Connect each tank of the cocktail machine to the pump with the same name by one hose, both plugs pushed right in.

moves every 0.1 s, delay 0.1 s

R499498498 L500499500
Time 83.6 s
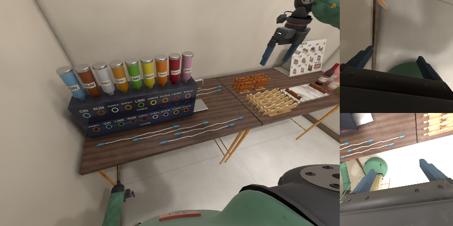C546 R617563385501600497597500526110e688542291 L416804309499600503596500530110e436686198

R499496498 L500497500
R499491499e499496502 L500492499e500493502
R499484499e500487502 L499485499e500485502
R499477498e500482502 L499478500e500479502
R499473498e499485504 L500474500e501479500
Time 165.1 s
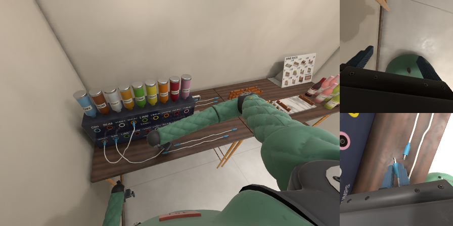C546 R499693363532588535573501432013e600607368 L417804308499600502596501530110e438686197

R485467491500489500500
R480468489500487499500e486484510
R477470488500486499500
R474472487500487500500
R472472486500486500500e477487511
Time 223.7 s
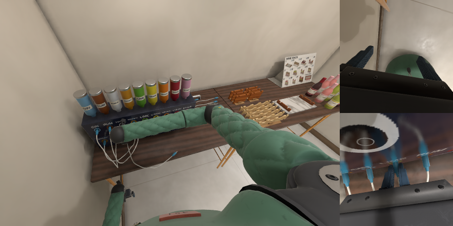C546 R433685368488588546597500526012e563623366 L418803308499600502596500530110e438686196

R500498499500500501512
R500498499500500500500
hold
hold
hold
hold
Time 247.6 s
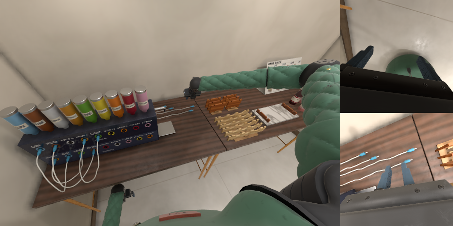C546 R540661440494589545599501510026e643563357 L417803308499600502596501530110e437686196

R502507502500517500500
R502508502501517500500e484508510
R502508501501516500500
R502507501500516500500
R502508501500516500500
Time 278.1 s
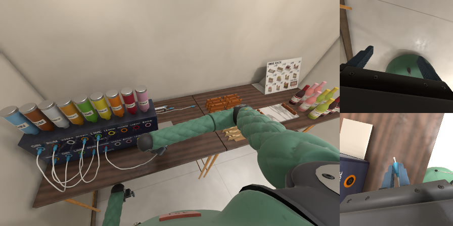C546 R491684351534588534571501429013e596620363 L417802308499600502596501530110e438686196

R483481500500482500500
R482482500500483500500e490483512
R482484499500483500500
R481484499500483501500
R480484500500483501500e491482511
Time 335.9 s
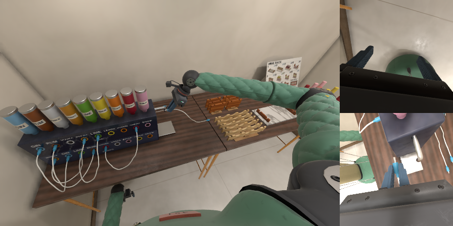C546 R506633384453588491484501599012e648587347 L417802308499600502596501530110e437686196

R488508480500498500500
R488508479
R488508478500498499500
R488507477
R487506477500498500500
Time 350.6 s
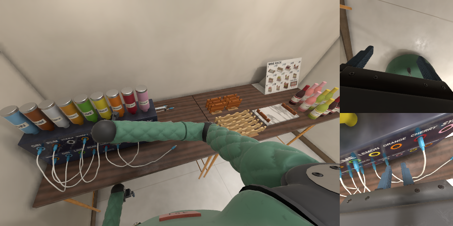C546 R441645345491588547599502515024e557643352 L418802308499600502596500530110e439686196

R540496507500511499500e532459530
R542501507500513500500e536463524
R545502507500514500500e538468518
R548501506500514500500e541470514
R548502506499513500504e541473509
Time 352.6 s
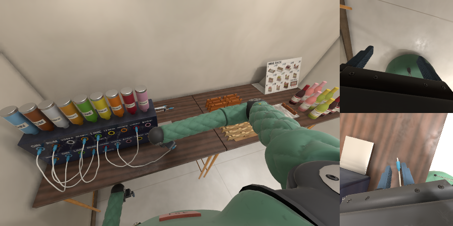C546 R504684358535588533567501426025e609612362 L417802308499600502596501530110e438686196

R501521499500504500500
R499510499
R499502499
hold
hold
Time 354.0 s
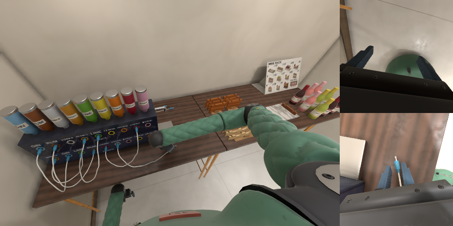C546 R505692358537588531563501422025e608617359 L417802308499600502596501530110e438686196

R502504500500501500500
R503504501
R503503501
R502503500
R502504500501501500500
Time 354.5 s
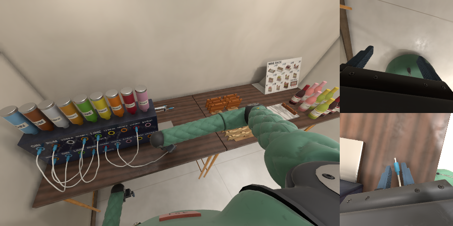C546 R506694359537588530562501422025e609617359 L417802308499600502596501530110e438686196

R501505500
R501504500
R500504499
R500505499
R500504499
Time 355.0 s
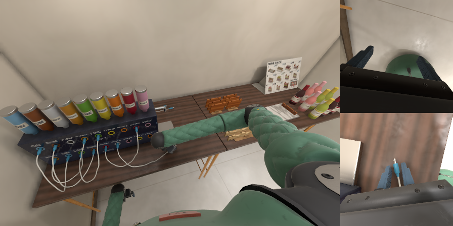C546 R507697360537588531562501421025e609618358 L417802308499600502596501530110e438686196

R500504499
R500504499
R499505498
R499505499
R499505499e497500501
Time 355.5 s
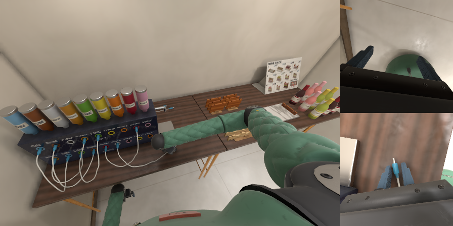C546 R507700359537588530562501421025e609620358 L417802308499600502596501530110e438686196

hold
R500499499
hold
hold
hold
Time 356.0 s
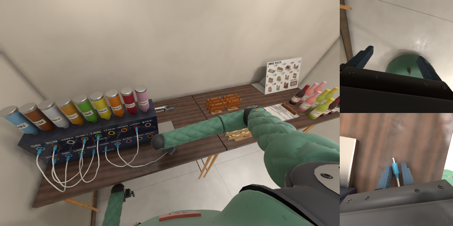C546 R507701360537588530562501421026e609620358 L417802308499600502596500530110e438686196

hold
hold
R499499499500501500475
hold
R499498499
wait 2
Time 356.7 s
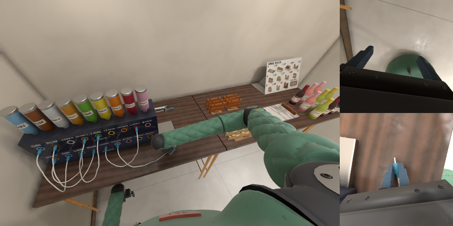C546 R507701360537588530561501421013e609620358 L417802308499600502596501530110e438686197

hold
hold
hold
R498488499500496500500
R496476498500492500500
R493467496500490500500
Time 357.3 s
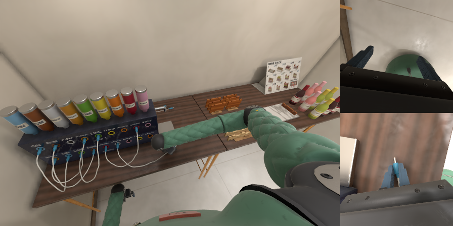C546 R506699359537588531563501422013e609619358 L417802308499600502596501530110e438686196

R490463495500488500500
R487461495500485500500e496481513
R486463494500484499500
R483462492500483500500
R481464490500483500500e489481513
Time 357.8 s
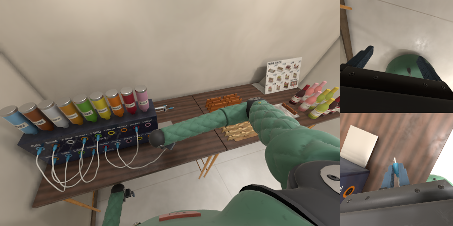C546 R502680357528588539580501440013e609610363 L417802308499600502596501530110e438686196

R477465488500482500500
R475467488500483500500
R475470488500484500500e482484513
R474471488500484500500
R472474488500484500500
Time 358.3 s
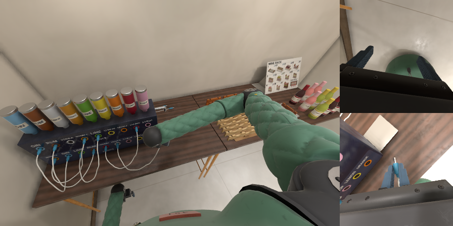C546 R491663351514588546595501468013e602601370 L417802308499600502596501530110e438686196

R469477488500486500500e473489512
R466477487500487500500
R464478485500488500500
R463480484500488500500e463492510
R461482484500488500500
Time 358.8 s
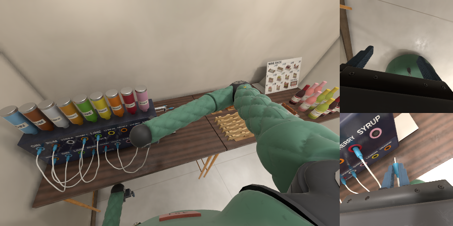C546 R475651344502588548600501493013e586596376 L417802308499600502596501530110e438686196

R460485484500487500500e462491507
R460488485500487500500
R460491487500489501500e463494504
R461496488500491501500
R461496488500492500500
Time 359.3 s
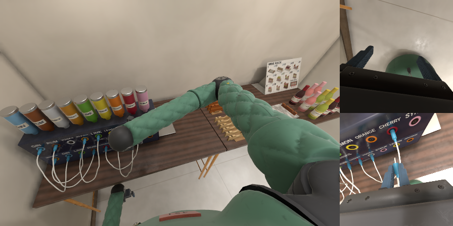C546 R455644337492588547599501515013e565592380 L418802308499600502596500530110e438686196

R461496488500493500500e463498499
R460497489500494501500
R461498490500494501500
R461498489500494500500e465499495
R460498489500494500500
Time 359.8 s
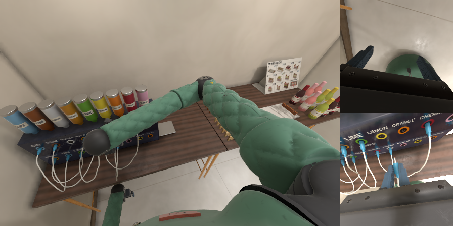C546 R435643331486588545596501528013e545592380 L418802308499600502596500530110e439686196

R460497489500494501500e465497494
R461498489500494501500
R461498489
R461499489500498501500e465500489
R458499491
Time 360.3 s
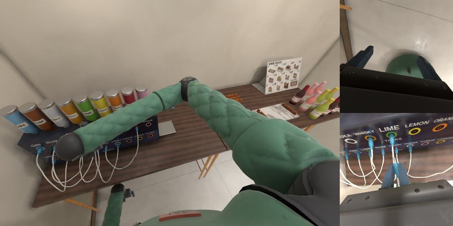C546 R413643326482588544593501537013e525591376 L418802308499600502596500530110e439686196

R457499493500501500500
R457502495500503500500e462503483
R459503498
R463503501500502501500
R468505504500503501500
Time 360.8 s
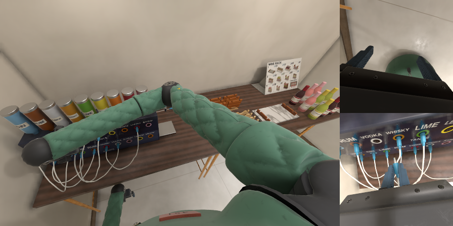C546 R390645324483588544594500535013e506592368 L418802308499600502596500530110e439686196

R474511510500504501500e480504488
R479518514500505501500
R485518515500504501500
R491513512500503500500
R496507508
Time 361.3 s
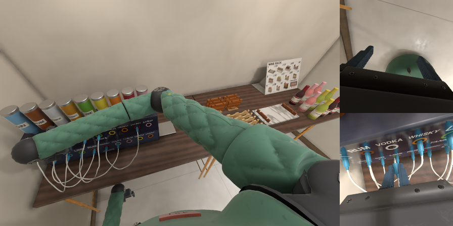C546 R376652329486588545596501528013e496595362 L419802308499600502596500530110e440686196

R500501502
hold
hold
hold
hold
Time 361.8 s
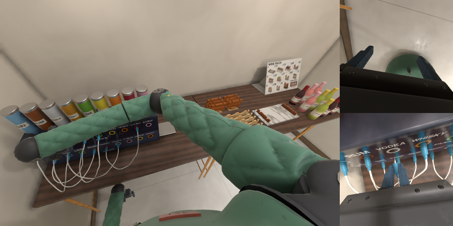C546 R375654331487588545596501527013e496596361 L419802308499600502596500530110e440686196

R502499499
hold
hold
R502498500
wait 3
R501498499501500501500
R501497500
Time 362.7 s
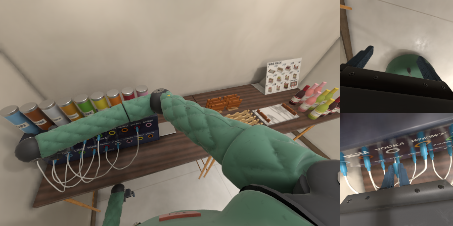C546 R375654331487588546596501527013e496596361 L419802308499600502596500530110e439686196

R500497502501501500500
R500498504
R500499504500500500500
R500498504
R500498504
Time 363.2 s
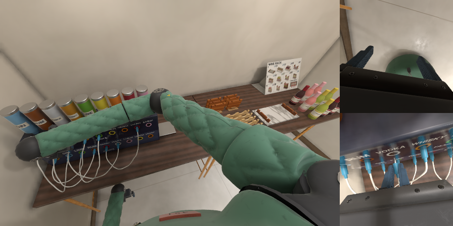C546 R374654333487588546596501526013e496596361 L419802308499600502596500530110e440686196

R500498503
R500498503
R499498503
R500498503e498497500
R500498503
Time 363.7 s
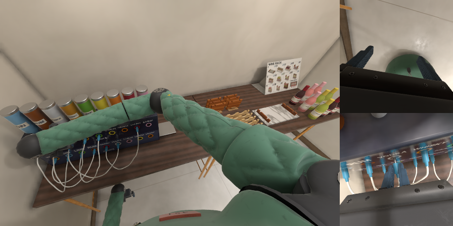C546 R373654335487588546596501526013e496596362 L419802308499600502596500530110e439686196

R501498503
R500498503
R500498504
R500497505
R500497504
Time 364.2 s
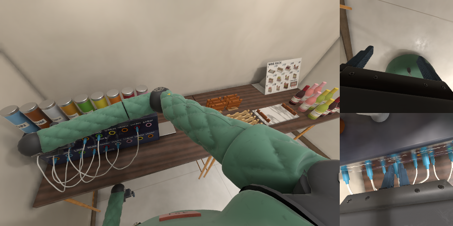C546 R373654337487588546596501526013e496595362 L419802308499600502596500530110e439686196

R500498504
R500498505
R500498505
R500498506
R499498506
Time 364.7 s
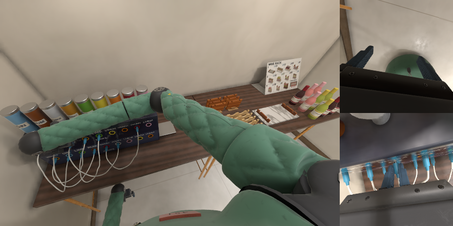C546 R373654338487588545596501526013e496595363 L418802308499600503596500530110e439686197

R499498507
R499498506
hold
R499498506
hold
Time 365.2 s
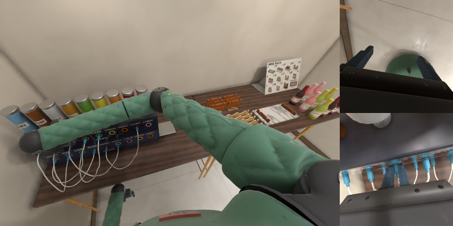C546 R372654339487588545596501526013e496595363 L418802309499600503596500530110e439686197

R501499500500500500500
R501498500501500501500
hold
hold
hold
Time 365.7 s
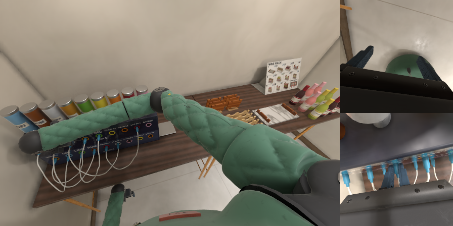C546 R373654338487588545596501526013e496595362 L419802308499600502596500530110e439686196

hold
R501498499501500501500
R501498498
hold
hold
hold
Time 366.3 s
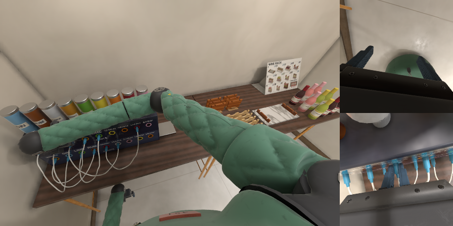C546 R373654338486588546596501526013e496595362 L419802308499600502596500530110e439686196

hold
R502498498
hold
hold
R501498499500500500514
R501498500500500500513
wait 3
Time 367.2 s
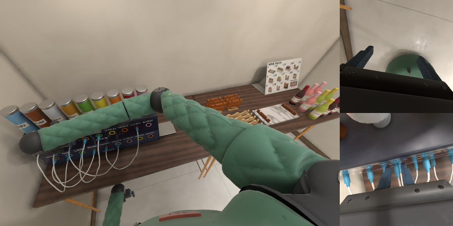C546 R372654339486588546596501526026e496595362 L419802308499600502596500530110e439686196

hold
hold
R502486494
R503475488
R506469482500501500500e495488501
R512472480500501500504
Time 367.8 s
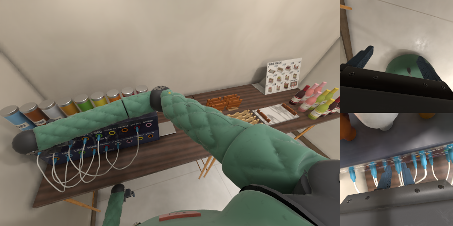C546 R373648336486588546596501526026e496594362 L419802308499600502596500530110e440686196

R526474480501502500500
R540480483501504500500
R550485488501505500500e527501515
R553490495500504500500e531497517
R551494503501505499500e531483520
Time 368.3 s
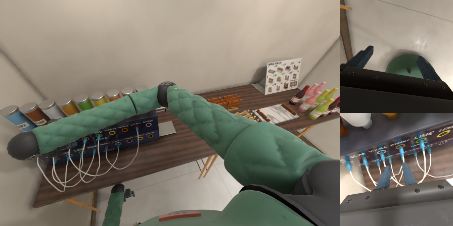C546 R391637327488587548598502521030e503591367 L419802308499600503596500530110e440686196

R546498509501506499500e529476519
R544500512501506500503e529468520
R546500513501506500500e533474518
R546497513501506499500e535483515
R547497512501505499495e533475514
